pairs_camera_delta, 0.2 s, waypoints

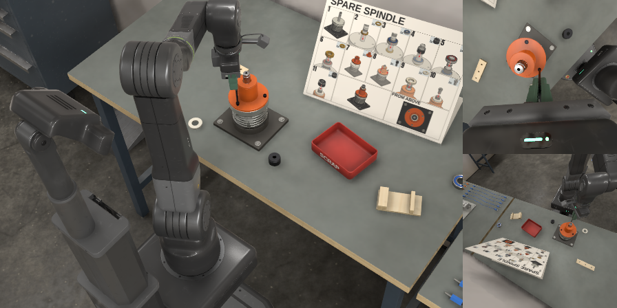R 6 -185 1610, 9 62 78, 1 79 -62, 4. Base. Camera 1349, -9 -62 -78

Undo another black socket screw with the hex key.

position x=+1 y=+4 z=+6 rotation rx=-0.2 ry=-0.9 rz=-1.2 grip=-4 | base forward=+0 left=+0 turn_left=+0.0
